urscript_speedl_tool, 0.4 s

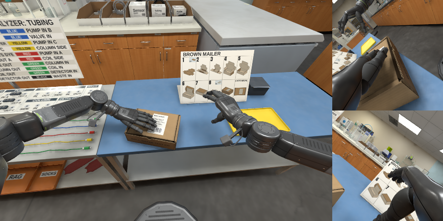R 188 421 396, -26 75 61, -28 -67 69, 96, tips 15 -12 123, 21 106 124, 4 106 126, -13 107 122, -28 104 102. L -144 555 376, 26 97 -4, -95 26 16, 26, tips 55 -104 75, 27 -142 98, 3 -147 105, -18 -142 100, -40 -123 85. Base. Head -3 46. Camera 1398, 0 74 67, 100 0 0

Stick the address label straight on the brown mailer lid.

speedl(in_tool([0.000, 0.000, 0.000, 0.00, 0.00, 0.00]), a=5) # right
rq_move(0) # right
set_thumb([0.000, 0.000, 0.000]) # right
set_index([0.000, 0.000, 0.000]) # right
set_middle([0.000, 0.000, 0.000]) # right
set_ring([0.000, 0.000, 0.000]) # right
set_little([0.000, 0.000, 0.000]) # right
speedl(in_tool([-0.002, 0.037, 0.008, 0.00, 0.00, 0.00]), a=5) # left
rq_move(179) # left
set_thumb([0.000, 0.000, 0.000]) # left
set_index([0.000, 0.000, 0.000]) # left
set_middle([0.003, -0.013, -0.006]) # left
set_ring([0.000, -0.002, -0.001]) # left
set_little([0.000, 0.000, 0.000]) # left
set_base([0.000, 0.000, 0.000])
set_head([0.00, 0.00])
